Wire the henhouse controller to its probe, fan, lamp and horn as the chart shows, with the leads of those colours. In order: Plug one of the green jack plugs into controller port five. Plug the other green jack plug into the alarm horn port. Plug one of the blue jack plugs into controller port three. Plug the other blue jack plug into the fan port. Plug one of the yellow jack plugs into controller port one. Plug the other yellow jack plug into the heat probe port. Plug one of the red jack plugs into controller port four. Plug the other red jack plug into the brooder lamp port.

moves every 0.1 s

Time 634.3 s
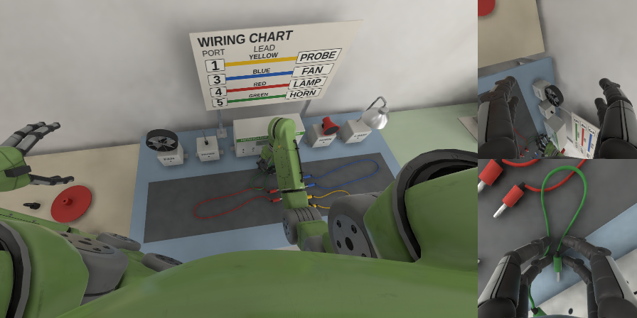C563 R529689337494599488411500545013t519485647i518514647m482515646r482483647e542638269 L374606308500571571503429571126t518574647i518426647m482426647r482574647e424618247 E491563

R500501499t500502500i500499500r500503500
Rt500506498i500491497m500492498r500509497
R500501499t500511495i500483492m500484493r500518492
Rt500515493i500478489m500479490r500524489
Rt500510496i500486493m500482492r500521491
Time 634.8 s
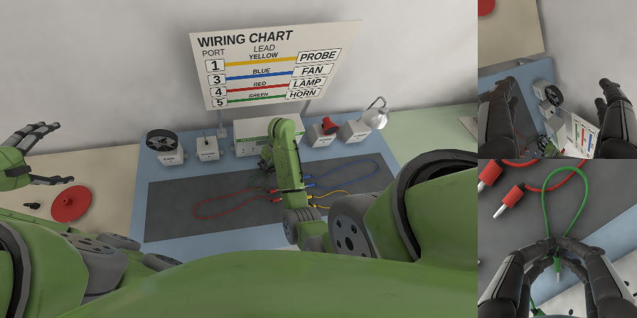C563 R529689336494599488411500545000t518493644i518504644m482511646r482487646e542638268 L374606308500571571503429571126t518574647i518426647m482426647r482574647e424618247 E491563

Rt500508497i500489495m500484493r500518493
Rt500506497i500490496m500485494r500517493
Rt500496502i500507503m500500501r500502501
hold
Ri500506502m500499501r500503501
Rm500497500r500503500
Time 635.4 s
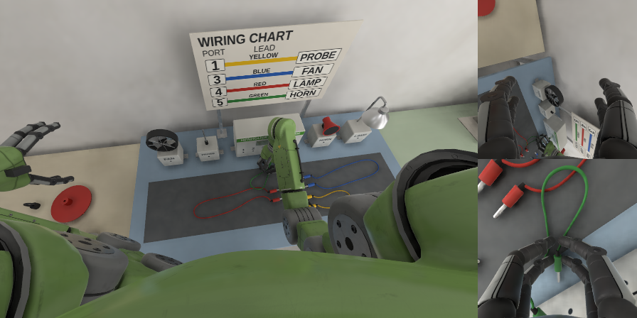C563 R529689337494599488411500545004t519490646i518510646m482514647r482487647e542638269 L374606308500571571503429571126t518574647i518426647m482426647r482574647e424618247 E491563

hold
Rm500495499r500504499
R501500499m500495498
R500498499
R500494499m500494498
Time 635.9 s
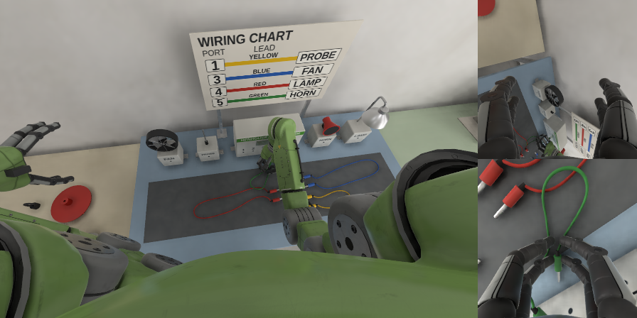C563 R529689336494599488410500545005t519489647i518511646m482513648r482487648e542638268 L374606308500571571503429571126t518574647i518426647m482426647r482574647e424618247 E491563

R500489498501499500500m500494498r500505498
R501486496503497499500
R502483495505494498500m500494497r500506498
R502481493506492497500m500493497
R503480492507491497500r500507497
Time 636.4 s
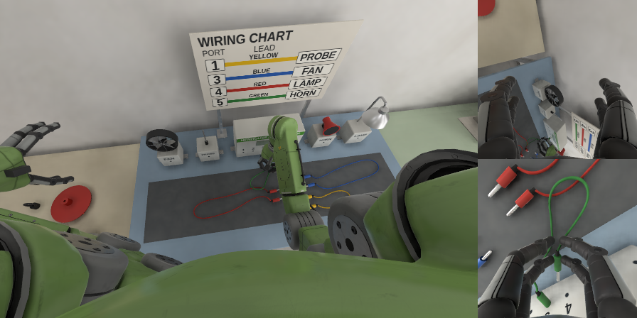C563 R529681335497600494407500538005t519489647i518511646m482513647r482487648e542637265 L374606308500571571503429571126t518574647i518426647m482426647r482574647e424618247 E491563

R502485493505493498500m500493497
R501492496
R501498499m500492497r500508497
hold
hold
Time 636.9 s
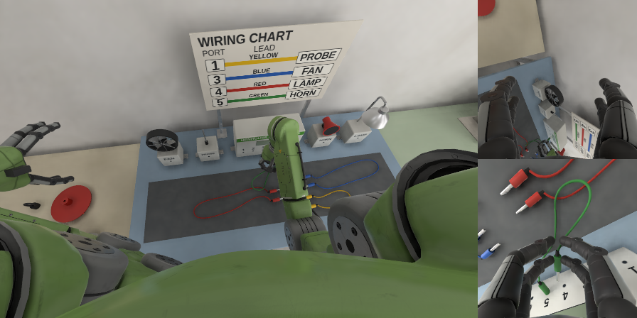C563 R530677334499600498405500532005t519489647i518511646m482512647r482487647e543636262 L374606308500571571503429571126t518574647i518426647m482426647r482574647e424618247 E491563

hold
Rm500491497r500509496
hold
Rr500510496
R501500500
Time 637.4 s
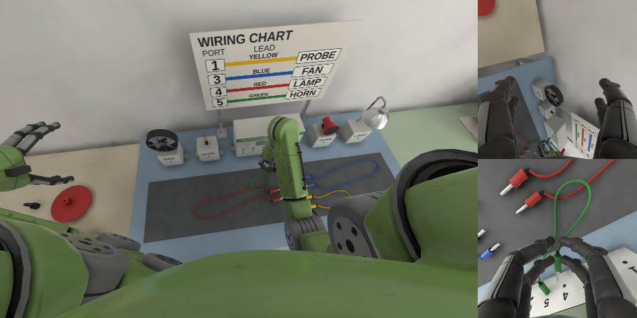C563 R530677334499600498405500532005t519489647i518511646m482513647r482488647e543636262 L374606308500571571503429571126t518574647i518426647m482426647r482574647e424618247 E491563

Rm500490496
Rr500510496
Rm500489496
R502498499
R506494499501499500500r500511496
R512490500501498501500m500489496
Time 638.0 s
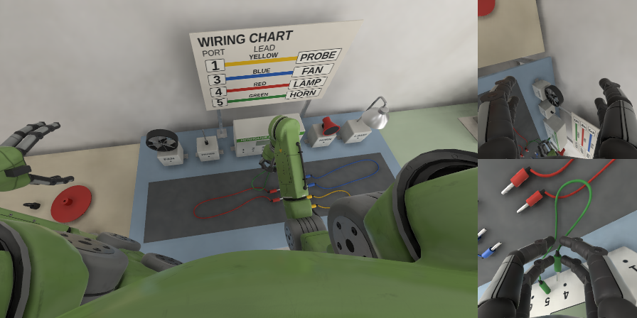C563 R531676334499600499405500532005t519489647i518511646m482512647r482488647e543636262 L374606308500571571503429571126t518574647i518426647m482426647r482574647e424618247 E491563

R518489501500497502500
R524490501500496503500m500488495r500512495
R528492503501495504500
R530494503501494504500
R532495503500493504500
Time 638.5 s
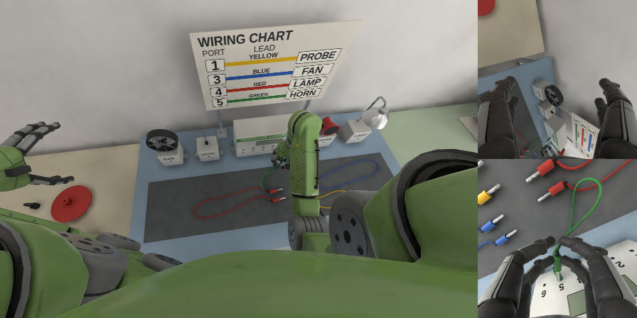C563 R543672335493600499403494524005t519489647i518511646m482512647r482488647e544633263 L374606308500571571503429571126t518574647i518426647m482426647r482574647e424618247 E491563

R534496502501493504500m500487495r500513495
R536498501501493505500
R537499501501493505500
R538500502501493505500
R538501503501493505500r500514495
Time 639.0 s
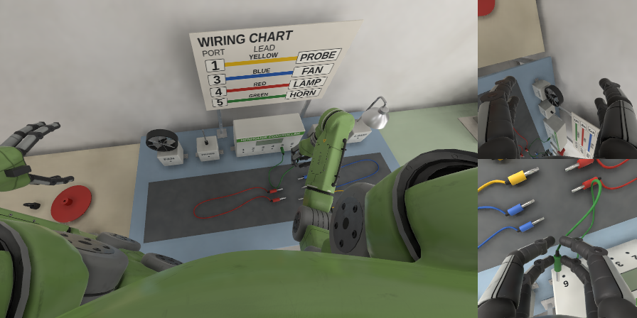C563 R561671337484599499402484511005t519489647i518511646m482512647r482488647e548630267 L374606308500571571503429571126t518574647i518426647m482426647r482574647e424618247 E491563

R538503503501492505500
R537503504501492505500m500486495r500514494
R536504505501492505500r500514494
R536505505501493505500m500486494
R535506505501493504500
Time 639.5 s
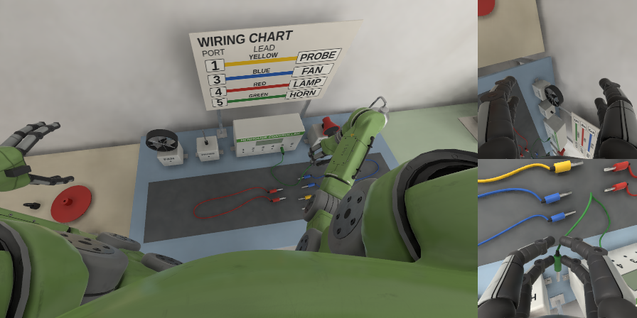C563 R579673340473596497404473497005t519489647i518511646m482512647r482488647e557626276 L374606308500571571503429571126t518574647i518426647m482426647r482574647e424618247 E491563

R533507504501493504500r500515494
R531508505501494504500m500485494r500515493
R528509507501495504500
R525509509501496502500
R521509510501497501500m500485493
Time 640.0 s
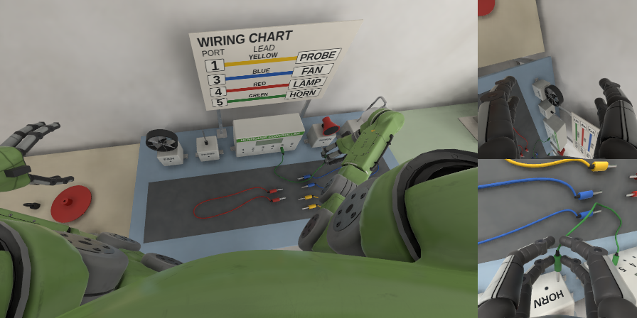C563 R595678343466594495407466487005t519489647i518511646m482512647r482488647e568623286 L374606308500571571503429571126t518574647i518426647m482426647r482574647e424618247 E491563

R513508512r500515493
R507507513
R503504509r500516493
Rm500484493
hold
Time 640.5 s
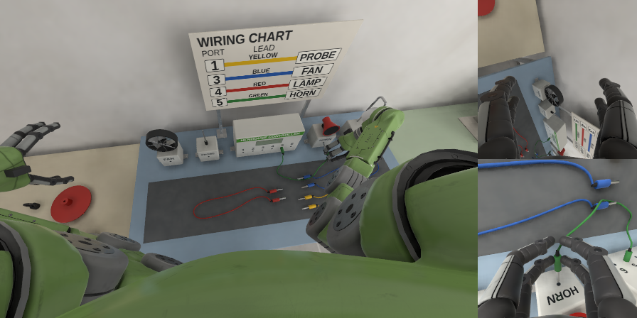C563 R599681348466594494407466486005t519489647i518511646m482512647r482488647e572622291 L374606308500571571503429571126t518574647i518426647m482426647r482574647e424618247 E491563

Re498491498
Rr500516492e499491499 Le500501500
hold
Rm500484492
Rm500483492r500517492
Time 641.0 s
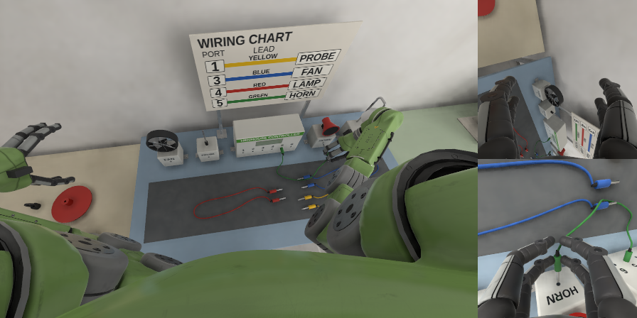C563 R599682349466594495407466486005t519489647i518511646m482512647r482488646e572620291 L374607308500571571503429571126t518574647i518426647m482426647r482574647e424619247 E491563

hold
hold
R500497500499499500500
R500496502498499500500
R501497502
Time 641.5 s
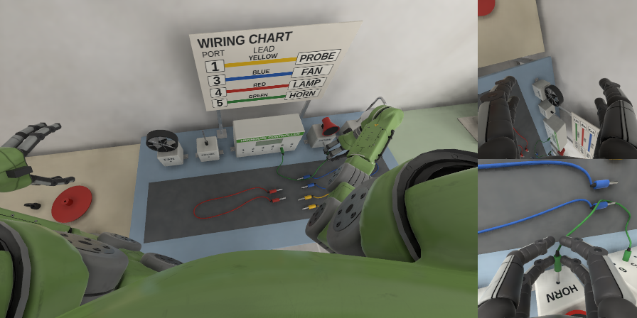C563 R599681349466594493407466486005t519489647i518511646m482512647r482488646e573619292 L374607308500571571503429571126t518574647i518426647m482426647r482574647e424619247 E491563

R500499501
R500499502r500518492
R499499502m500482492
R499499502
R499499503
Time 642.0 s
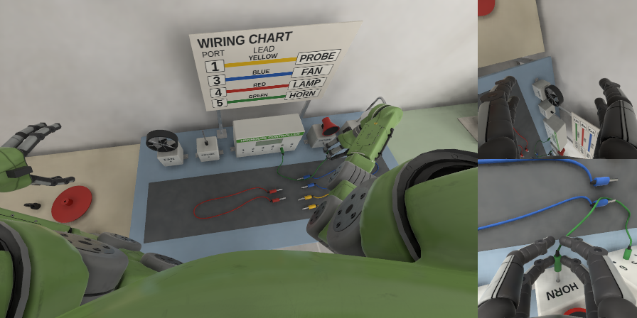C563 R599681351466594493407466486005t519489647i518511646m482512647r482488646e573619293 L374607308500571571503429571126t518574647i518426647m482426647r482574647e424619247 E491563

R499499505
R499499505
R499499505r500519492
R499499504
R499499504
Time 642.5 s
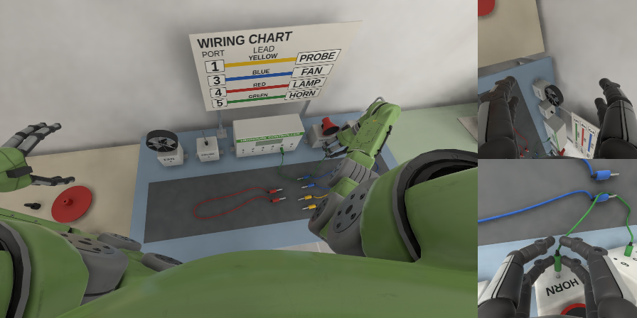C563 R598681353466594493407466486005t519489647i518511646m482512647r482488647e574618296 L374607308500571571503429571126t518574647i518426647m482426647r482574647e424619247 E491563

R499499503m500481491r500519492
hold
hold
hold
hold
R500499500t500505500i500495500m500494498r500506498
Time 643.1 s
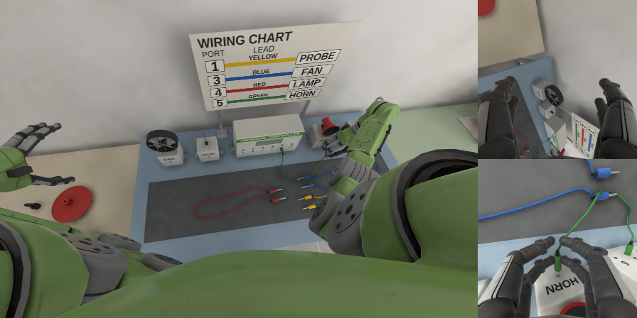C563 R598681354466594493407466486005t519490647i518511646m482512647r482488647e574618296 L374607308500571571503429571126t518574647i518426647m482426647r482574647e424619247 E491563

Rm500498499r500502499
Rt500505500m500499500
Rt500501500i500499500m500497499r500503499
R499499501t500507496i500490495m500487495r500514495
R499499502t500516491i500477487m500473487r500526487
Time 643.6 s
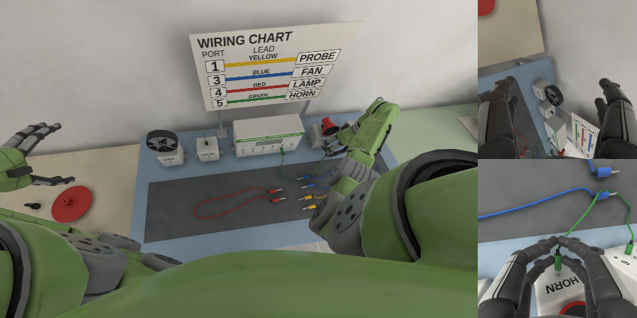C563 R598681354466594493407466486000t519495646i518507646m482513647r482488647e574618296 L374607308500571571503429571126t518574647i518426647m482426647r482574647e424619247 E491563

R499499504t500524484i500466476m500462476r500538476
R499499505t500524484i500465475m500461474r500539474
R499499506
R498499507t500522487i500468478m500464477r500535477
R498499508t500518490i500473483m500469482r500530482
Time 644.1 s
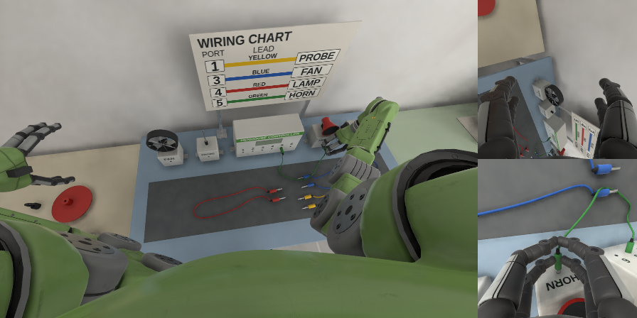C563 R598681357466594493407466486000t519496645i518506645m482511646r482491646e574617299 L374607309500571571503429571126t518574647i518426647m482426647r482574647e424619248 E491563

R498500508t500514493i500478488m500474487r500524487
R497502507t500511494i500482490m500481490r500519490
R497502509t500512494i500481490m500479490r500520490
R497502509t500513493i500479489m500478489r500521489
R497503505t500514492i500479488m500478488r500522488
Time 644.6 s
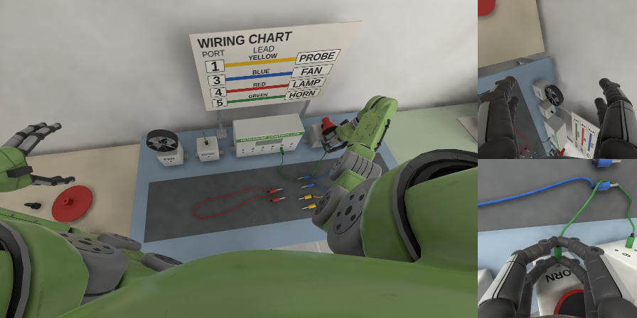C563 R598680359467594493407466486000t519495646i518506646m482509646r482492645e575616301 L374607308500571571503429571126t518574647i518426647m482426647r482574647e424619248 E491563

Ri500478487m500476487r500523487
Rt500516491i500477486m500475486r500524486
Ri500475486m500474486r500525486
Rt500517490i500474485m500473485r500526485
Rt500518490i500473484m500472484r500527484
R500500501500500500500t500519489i500472483m500471483r500528483
Rt500519488i500471482m500470482r500529482
Rt500520488i500470481m500469481r500530481
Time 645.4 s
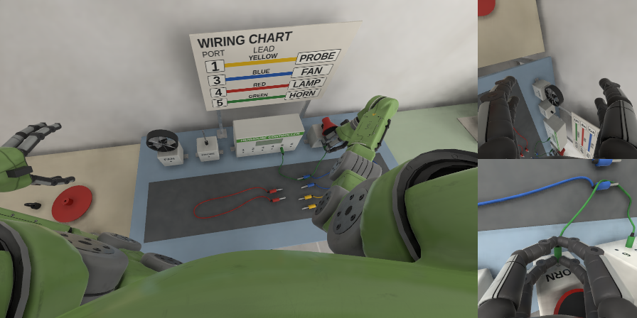C563 R598680359467594493407466486000t519496645i518506645m482509646r482492645e575616301 L374607308500571571503429571126t518574647i518426647m482426647r482574647e424619247 E491563

Rt500521487i500469480m500468480r500531480
Rt500519488i500471481m500469481r500530481
Rt500508494i500484490m500481490r500517490
Rt500493500i500503499m500500498r500499499
Rt500486501i500513501m500509500r500489501
Rm500511501r500488502
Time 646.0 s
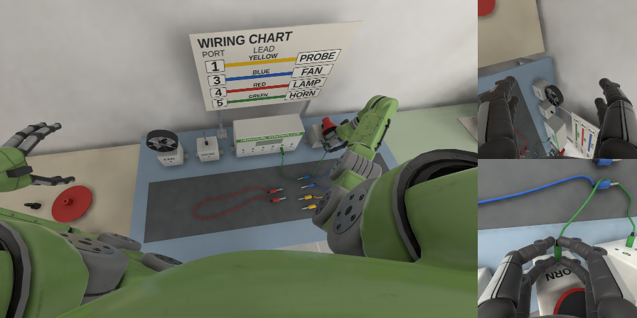C563 R598680359467594493407466486008t518487645i518511645m482512645r482488645e575616300 L374607308500571571503429571126t518574647i518426647m482426647r482574647e424619247 E491563

Ri500511502m500512502r500487502
Rt500497501m500505501r500495501
Rm500501500r500499500
Rm500499500
Rr500501500
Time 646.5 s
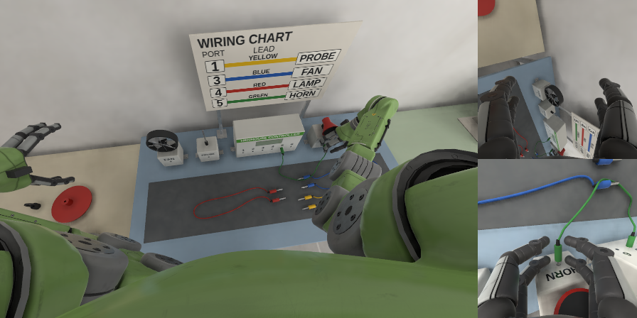C563 R598680359467594493407466486021t518481647i518518646m482520646r482480647e575616300 L374607308500571571503429571126t518574647i518426647m482426647r482574647e424619247 E491563

Rm500499500
hold
hold
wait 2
R499499498
R498499499499500500500
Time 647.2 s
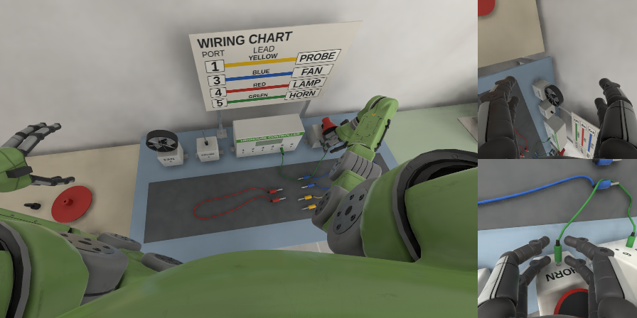C563 R598680359467594493407466486021t518481647i518518646m482519646r482481647e575616300 L374607308500571571503429571126t518574647i518426647m482426647r482574647e424619247 E491563

hold
hold
R500499499
hold
R499500495
R499501491
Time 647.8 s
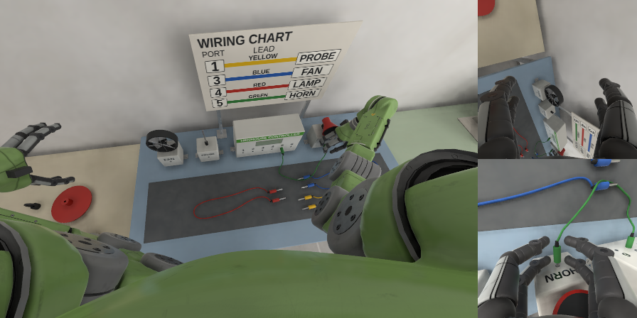C563 R597681358467594492407466486021t518481647i518518646m482519646r482481647e575616300 L374607308500571571503429571126t518574647i518426647m482426647r482574647e424619247 E491563

R500501488
R501501485
R501502484
R501502484
R501501487
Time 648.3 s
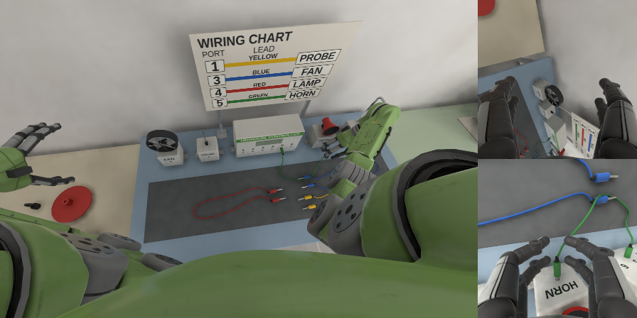C563 R598682352467594493407466486021t518481647i518518646m482519646r482481647e573619294 L374607308500571571503429571126t518574647i518426647m482426647r482574647e424619247 E491563

R501499490
hold
hold
hold
hold
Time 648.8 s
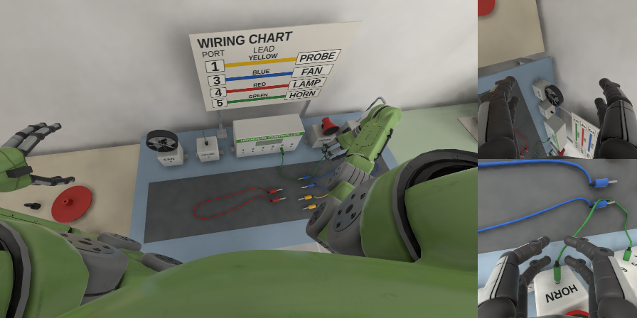C563 R598681349467594492407466486021t518481647i518518646m482519646r482481647e573619293 L374607308500571571503429571126t518574647i518426647m482426647r482574647e424619247 E491563

R500501500t500502500i500499500m500499500r500502500
R500502502t500505500i500496500m500496500r500505500
Rt500505500r500505500
Rt500505500i500496500m500496500r500505500
Rt500505500i500495500m500496500r500505500
